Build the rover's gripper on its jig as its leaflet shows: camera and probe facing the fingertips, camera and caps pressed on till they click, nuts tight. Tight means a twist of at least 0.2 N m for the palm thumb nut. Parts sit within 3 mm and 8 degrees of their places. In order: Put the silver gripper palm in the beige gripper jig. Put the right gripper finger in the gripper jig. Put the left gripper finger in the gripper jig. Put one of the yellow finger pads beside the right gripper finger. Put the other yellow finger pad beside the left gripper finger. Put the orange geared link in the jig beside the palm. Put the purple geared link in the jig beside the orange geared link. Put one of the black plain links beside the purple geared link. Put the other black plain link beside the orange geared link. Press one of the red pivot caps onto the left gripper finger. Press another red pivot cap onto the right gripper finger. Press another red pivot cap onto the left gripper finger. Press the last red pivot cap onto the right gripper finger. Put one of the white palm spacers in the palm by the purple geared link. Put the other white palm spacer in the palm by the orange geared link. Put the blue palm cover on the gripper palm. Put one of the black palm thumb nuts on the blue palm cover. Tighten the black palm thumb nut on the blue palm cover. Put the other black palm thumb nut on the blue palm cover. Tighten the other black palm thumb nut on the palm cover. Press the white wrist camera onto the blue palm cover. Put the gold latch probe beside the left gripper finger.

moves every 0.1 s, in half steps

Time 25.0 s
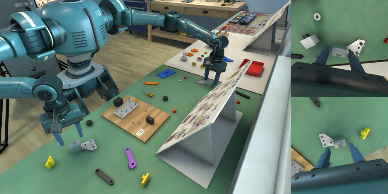C538 R430619341499600499416499445054e357552335 L587629443501600500448500585054e535558496

L500520500
L500510500
hold
hold
L500500500500500500472
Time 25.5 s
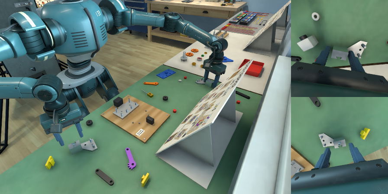C538 R430619341499600499416499445054e357552335 L587631443501600500448500585054e535559495

hold
hold
hold
hold
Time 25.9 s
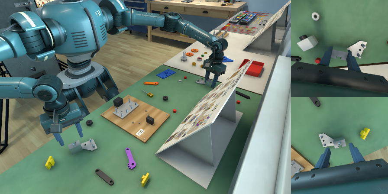C538 R430619341499600499416499445054e357552335 L587631443501600500448500585039e535559495

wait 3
L500490500
L498478500
L493452494
L483432484500498500500
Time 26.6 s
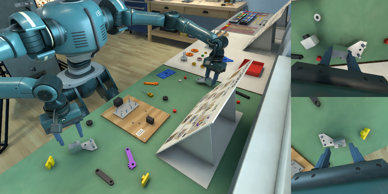C538 R431619341499600499416499445054e357552335 L587626443501600500448500585039e535557496

L462428467500496502500
L441440451500494502500
L424464435500492500500e502476490
L414484424500490500500e501484478
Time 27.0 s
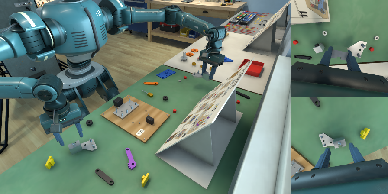C538 R430619341499600499416499445054e357552335 L575613433501600500444501583039e535551497

L409496419500488502500e501492467
L407500421500490502500
L407500421500490500500
L407498421500490500500
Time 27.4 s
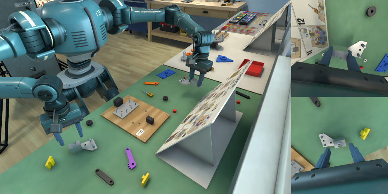C538 R431619341499600499416499445054e357551335 L555613416501600500438501578039e535550489

L407498419500490502500
L407500419500490502500
L407500419500490500500
L409498421498490500500
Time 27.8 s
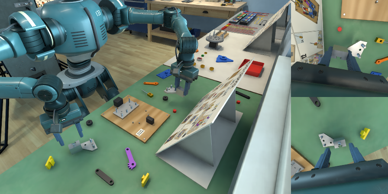C538 R430619341499600499416499445054e357551335 L535613399500600500432500573039e532550474

L409498421498488500500
L409498419500488500500
L407498419500490500500
L409500421500490500500
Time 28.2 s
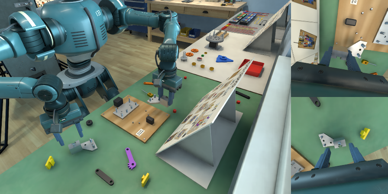C538 R430619341499600499416499445054e357551335 L515613382500600500426501567039e524551456

L414510426498492500500
L424524433498492500500
L443540449500494500500
L462550467500496502500
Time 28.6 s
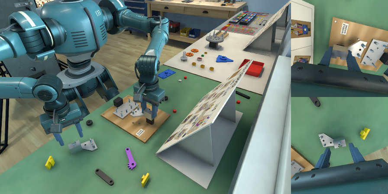C538 R430619341499600499416499445054e357551335 L498618368501600500422501563039e512554442

L481540484
L493524494
L500510500
hold
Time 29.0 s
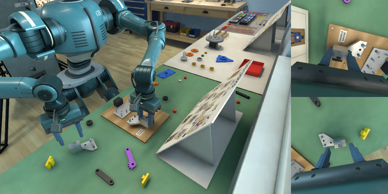C538 R430619341499600499416499445054e357551335 L496624366500600499422500562039e510558439

hold
L500498500
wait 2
L500502500
L500506500500500498500
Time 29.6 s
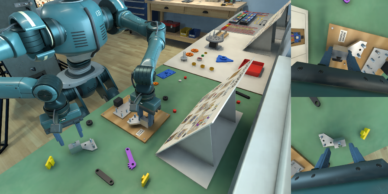C538 R430619341499600499416499445054e357551335 L496624366500600499422500562039e510558440

L500510502
L500510502
L500510500
L500510500
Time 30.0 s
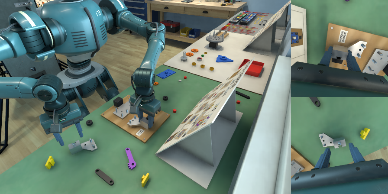C538 R430619341499600499416499445054e357551335 L496627366501600499422501562039e510559439

L498510500
L500508500
L500506500
L500504500
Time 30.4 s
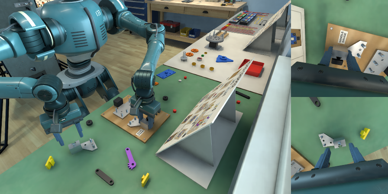C538 R430619341499600499416499445054e357551335 L496628366500600500422501562039e509560439

L500504500500500500500
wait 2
L500502500500500500514
L500502500500500500507
R500504500
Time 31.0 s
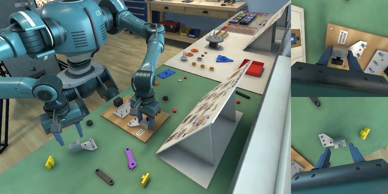C538 R430619341499600499416499445054e357551335 L496628366500600500422500562046e509560439

R498510500 L500498500
R498526500 L500488500
R500538500 L500476500
R500544500 L501462506500502500500
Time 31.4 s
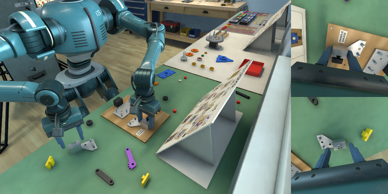C538 R430624341499600499416499445054e358553334 L496626366500600500422500562046e509559439

R500542500 L502456519500506500484
R500530500 L504470548500516500500e542472542
R500516500 L504490575500526500500
R500506500 L507500602500536500500
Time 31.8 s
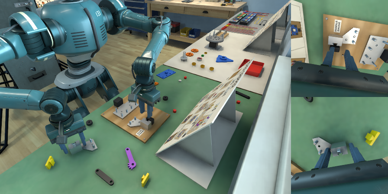C538 R430631341499600499416499445054e359555334 L497620375501600499429501570030e518554447

R500502500502500500472 L507500618502544500500
L508500626502546500500
L507502628502546500500
R500500500 L507502628502546500500
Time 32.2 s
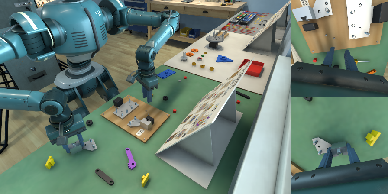C538 R430631341499600500416499445039e359555334 L499620401501600499455502589030e530551469

L507500628502546500500
L507500628502546500500
L507502628502546502500
L508502624502546500500e500492623
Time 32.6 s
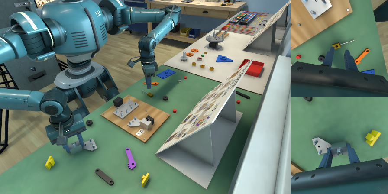C538 R430631341499600500416499445039e359555334 L500620428501600498488502599030e535550494

L507502618502544500500e490492623
L506508595502534500500e485496601
L504516568502524500500
L504518538502514500500
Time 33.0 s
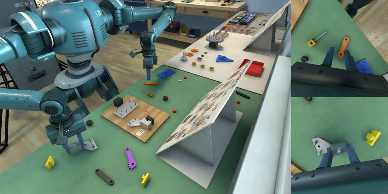C538 R430631342499600500416499445039e359555334 L502621448501600498513502599030e533550516

L501520516502506500500
L501512506
L500504502
hold
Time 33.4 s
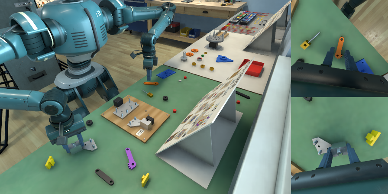C538 R430631341499600500416499445039e359555334 L502624451501600499516501599030e532551518

hold
R500490500
R502476500
R509452504500492500500
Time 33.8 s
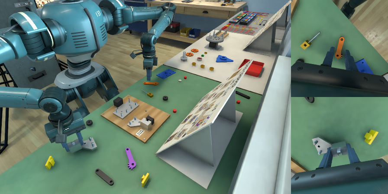C538 R430628341499600500417499445039e359554334 L502624451501600499516501599030e532551518

R522432513500482500500
R548428525500466500500e544482485
R574442536500448500500e579480476
R596466547500432500500e607486476
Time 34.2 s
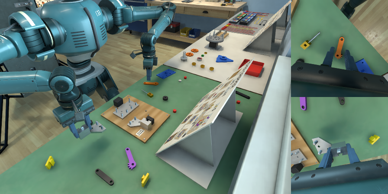C538 R443615347499600500437499422039e368551331 L502624451501600499516501599030e532550518

R607488554500422500500e624494484
R611496554500418498500
R613498555500418498500
R613500557500418498500
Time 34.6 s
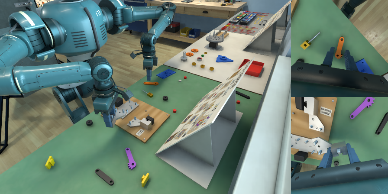C538 R467614359498600500493500400039e395550329 L502624451501600499516501599030e532550518

R613500557500418498500
R613500557500418498500
R611502556500418498500
R607512554500422498500
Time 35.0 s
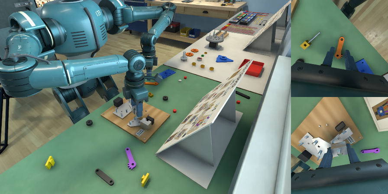C538 R491614371499600500551500414039e421551337 L502624451501600499516501599030e532550518

R598522548500428498500
R574540534500446498500
R549552521500464498500
R525544507500482498500
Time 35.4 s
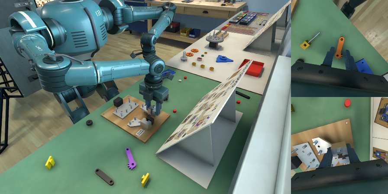C538 R505623378499600500579501438039e437556348 L502624451501600499516501599030e532550518

R508526500
R500510498
hold
R500500500500500500500
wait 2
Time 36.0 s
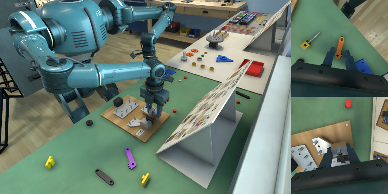C538 R505625378500600500579500439039e437558349 L502624451501600499516501599030e532550518

hold
R500502500
R498506498
R498508498
R498508500
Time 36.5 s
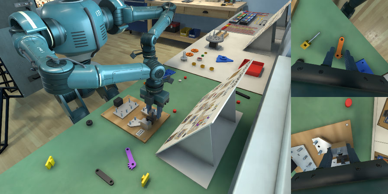C538 R505627378499600500579500439039e437558349 L502624451501600499516501599030e532550518

R500508500
R500510500
R500510500
R500510500
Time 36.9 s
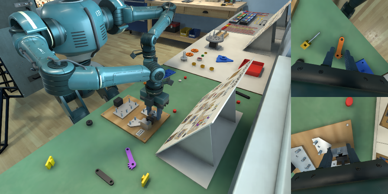C538 R505629378499600500579500439039e437560349 L502624451501600499516501599030e532550518

R500506500
R500504500
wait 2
R500504500500500500515
R500504500500500500507
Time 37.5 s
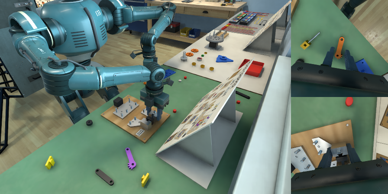C538 R505629378499600499579500439046e438560349 L502624451501600499516501599030e532550518

hold
R500498500 L500500500
R500490500e498488498
R500478500
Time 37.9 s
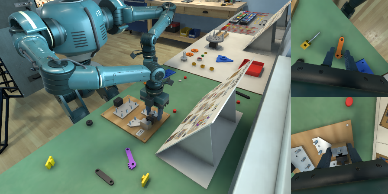C538 R505628378499600499579500439046e438559349 L502624451501600499516501599030e532550518

R499454496500502500500
R499432487500508500504
R495420464500522500500
R493418439500538500500
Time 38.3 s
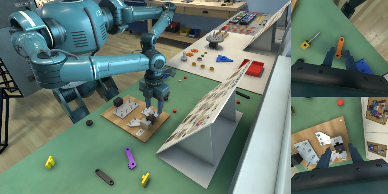C538 R504614372500600499572500430050e436552347 L502624451501600499516501599030e532550518

R491420410500556500500
R488424393500568500500
R486446383500574500500
R487470379500574502500
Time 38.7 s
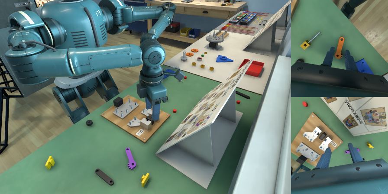C538 R502600349500600500529500404050e428545341 L502624451501600499516501599030e532550518

R488496377500574502500
R487514379500576500500
R485538380500574500500
R485558386498570500500
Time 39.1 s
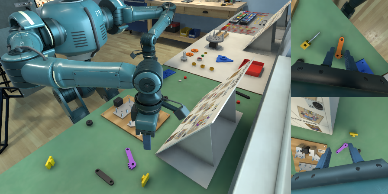C538 R498605323499600501474500404050e426547340 L502624451501600499516501599030e532550518

R490570406498558500500
R493574429498544500500
R497572458498526500500
R500566482498510500500
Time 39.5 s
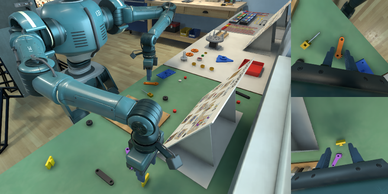C538 R496620310499600500448500415050e429555342 L502624451501600499516501599030e532550518

R501546494498502500500
R500524498
R502510500
hold
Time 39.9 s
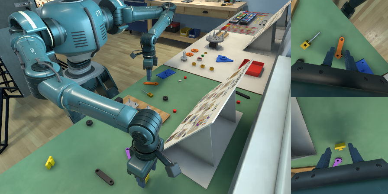C538 R496625310499600500447499415050e431558344 L502624451501600499516501599030e532550518

hold
hold
hold
R500504500
R498510498
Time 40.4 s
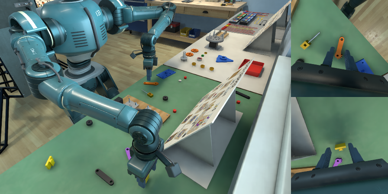C538 R497625310499600500447499415050e431558344 L502624451501600499516501599030e532550518

R498520498
R500524500
R500520500
R500512500
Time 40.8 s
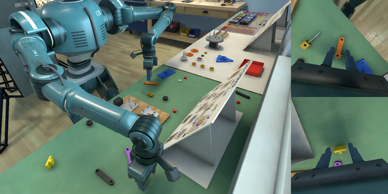C538 R496629310499600500447499415050e432561345 L502624451501600499516501599030e532550518

R500506500
hold
hold
R500500500500500500472
hold
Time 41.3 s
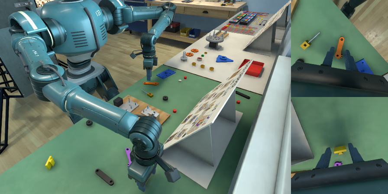C538 R496630310499600500447499415047e432561345 L502624451501600499516501599030e532550518

hold
hold
hold
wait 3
R500492500
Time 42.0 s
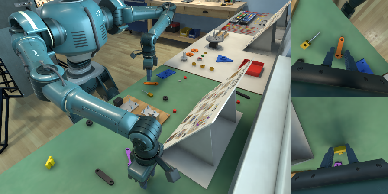C538 R496630310499600500447499415035e432561345 L502624451501600499516501599030e532550518

R500480500
R501456506500496500500
R501436516500488500500
R501424541500472500500
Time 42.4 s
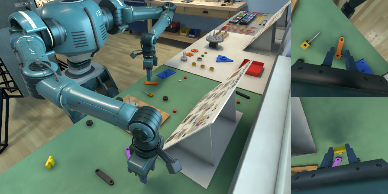C538 R497622311499600499451499413035e429556342 L502624451501600499516501599030e532550518

R502424566502456500500
R503434591502438500500
R504450607502428500500
R506472616500422500500e495478497
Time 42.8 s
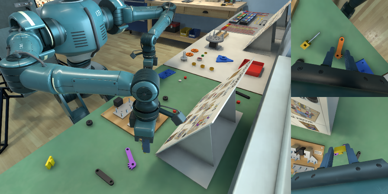C538 R498608329500600499491499400035e423549338 L502624451501600499516501599030e532550518

R505490618500418500500
R505500620502418502500
R505504618502420502500
R505514610502426500500
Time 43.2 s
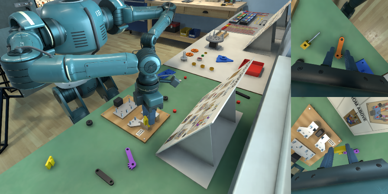C538 R499606354499600499549500413035e426547340 L502624451501600499516501599030e532550518

R504528597502434500500
R503542572502452500500
R503550546500470500500
R502540521500484500500
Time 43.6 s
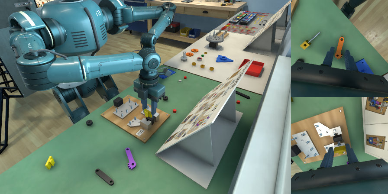C538 R500614370499600499577500437035e431551343 L502624451501600499516501599030e532550518

R501522506
R500508500
hold
R500500500
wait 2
R500502500
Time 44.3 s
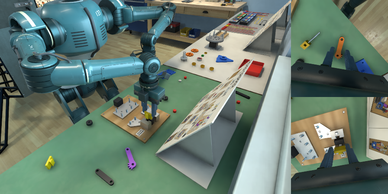C538 R500617371499600499579500439035e431553343 L502624451501600499516501599030e532550518

R500506500
R500510498
R500510498
R500510500
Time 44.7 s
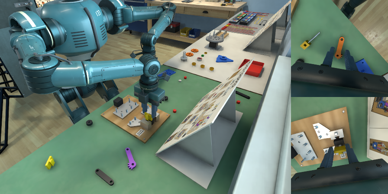C538 R500619371499600499579500439035e431554343 L502624451501600499516501599030e532550518

hold
R500506500
R500508500
R498512500
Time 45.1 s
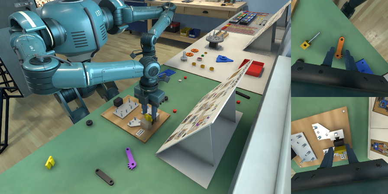C538 R500621371499600499579500439035e431555343 L502624451501600499516501599030e532550518

R500512500
R500510500
R500510500
R500510500
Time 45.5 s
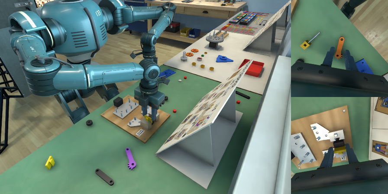C538 R500623371499600499579500439035e431556344 L502624451501600499516501599030e532550518

R500510500
R500510500
R500512500
R500510500
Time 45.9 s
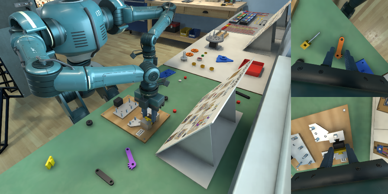C538 R500625371499600499579500439035e431557344 L502624451501600499516501599030e532550518

hold
hold
R500500500
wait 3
R500502500500500500514
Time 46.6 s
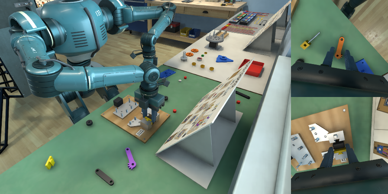C538 R500625371499600499579500439035e431557344 L502624451501600499516501599030e532550518

R500504500500500500507
hold
R500500500
R498490500
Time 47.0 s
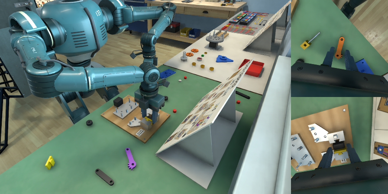C538 R500626371499600499579500439042e431557344 L502624451501600499516501599030e532550518

R496480499500502500500
R483474492500506500500
R467478483500510500508
R441486469500516498500
